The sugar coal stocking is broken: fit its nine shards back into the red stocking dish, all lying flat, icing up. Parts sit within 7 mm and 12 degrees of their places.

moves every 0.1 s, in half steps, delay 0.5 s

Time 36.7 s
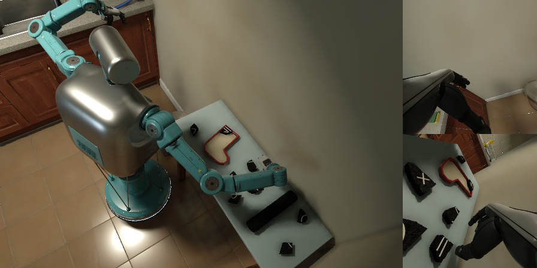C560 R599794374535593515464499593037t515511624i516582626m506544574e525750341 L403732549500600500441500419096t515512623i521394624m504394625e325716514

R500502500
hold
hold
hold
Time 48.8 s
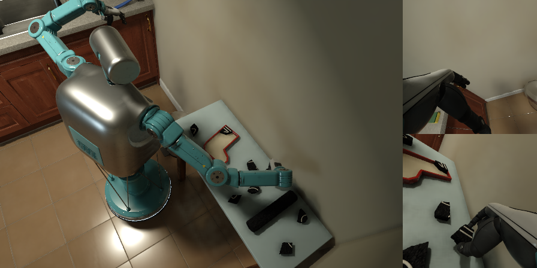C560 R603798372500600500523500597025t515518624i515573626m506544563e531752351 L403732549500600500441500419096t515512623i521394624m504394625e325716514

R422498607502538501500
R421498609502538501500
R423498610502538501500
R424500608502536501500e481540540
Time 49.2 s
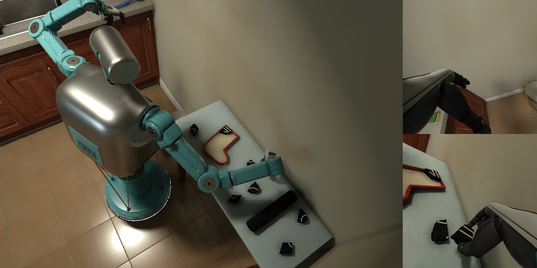C560 R595792384500600500537500593025t515518624i515573626m506545563e523759347 L403732549500600500441500419096t515512623i521394624m504394625e325716514

R430506597502534501500
R440514583502530501500
R457524559502520501500
R474528536502512501500
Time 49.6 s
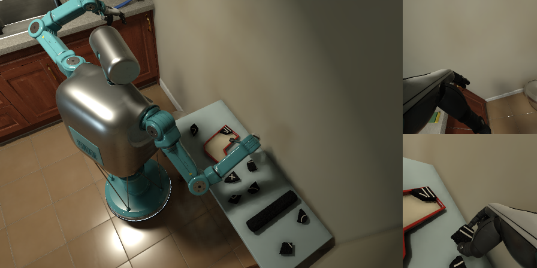C560 R578792406500600499561500579025t515518624i515573626m506545563e513771348 L403732549500600500441500419096t515512623i521394624m504394625e325716514

R487524517
R497514505
R501508498
R501504498
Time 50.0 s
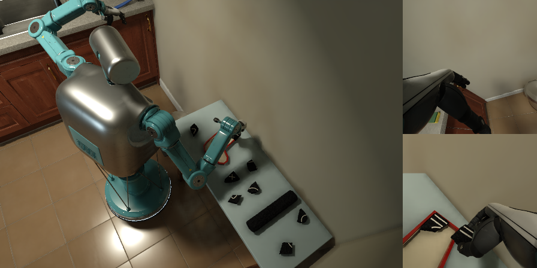C560 R564794426500600500578500562025t515518624i515573626m506545563e509779357 L403732549500600500441500419096t515512623i521394624m504394625e325716514

hold
hold
R502506501
R502514499498502499500
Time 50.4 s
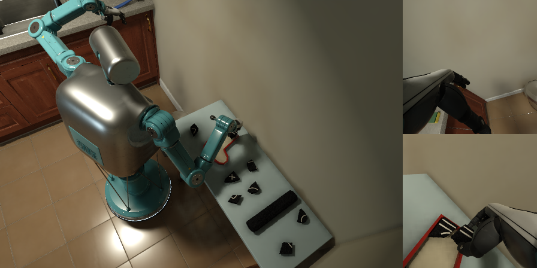C560 R562798429500600500580500560025t515518624i515573626m506545563e507782360 L403732549500600500441500419096t515512623i521394624m504394625e325716514

R501516498
R500512500
R498510501
R497512503
R499516504
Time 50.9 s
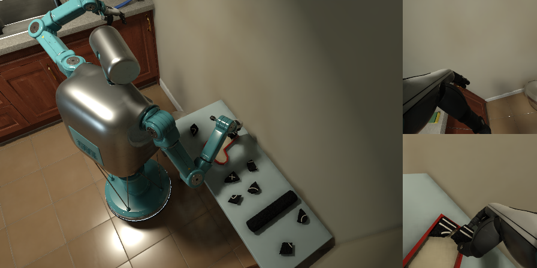C560 R562799429500600501580500560025t515518624i515573626m506545563e506782360 L403732549500600500441500419096t515512623i521394624m504394625e325716514

R501518502
R506514502
R508506502t500510499i501490498
Rt500503500i500497500
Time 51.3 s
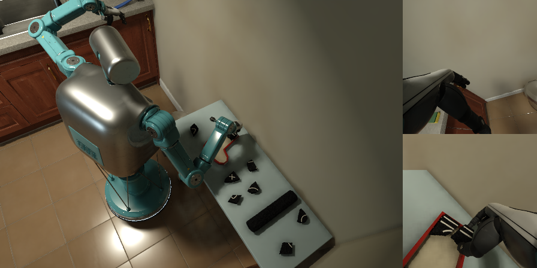C560 R562802429500600500581500559025t515518624i515573626m506545563e505782360 L403732549500600500441500419096t515512623i521394624m504394625e325716514

Rt500499500i500501500
Rt500499500i500502500
Rt500498500i500502500
Rt500498500i500502500
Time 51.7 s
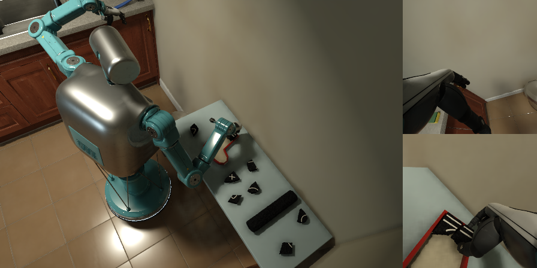C560 R562806430500600500581500559025t515518624i515573626m506545563e504783360 L403732549500600500441500419096t515512623i521394624m504394625e325716514

Rt500495500i500506500m500500502
Rt500494500i500507500m500499506
Rt500496500
Rt501498500m500500506
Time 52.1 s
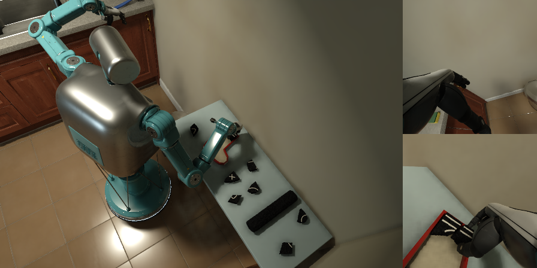C560 R563806430500600500581500559028t515517624i515575626m506545563e504783360 L403732549500600500441500419096t515512623i521394624m504394625e325716514

Rm500500506
Rm500500505
hold
hold
